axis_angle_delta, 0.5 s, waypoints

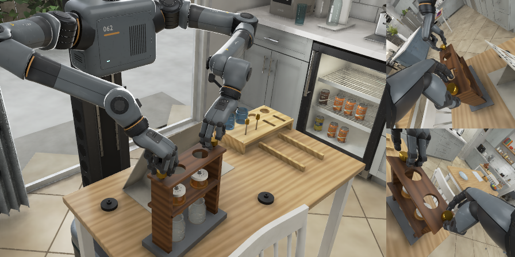R 592 -200 309, -1 -1 -100, 85 53 -1, 13, tips 17 25 123, 25 65 125, 6 45 64, -14 43 56. L 555 26 305, 0 0 -100, -28 96 0, 52, tips 17 -12 124, 27 -81 125, 6 -81 125, -13 -40 67. Base. Camera 1259 -703 937, -64 58 -51, 66 75 3

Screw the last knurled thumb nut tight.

right position: 0.0 0.0 0.0; gripper: 0.0; thumb: 0.3 1.5 -0.3; index: -0.1 -1.4 -0.5; middle: 0.0 0.0 0.0; ring: 0.0 0.0 0.0
left position: 0.0 0.0 0.0; rotation: -0.09 0.32 -0.94 0.1; gripper: 3.7; thumb: 0.0 -0.7 0.0; index: 0.0 0.9 0.0; middle: 0.0 0.9 0.0; ring: 0.0 -0.1 0.0
base: 0.0 0.0 0.0
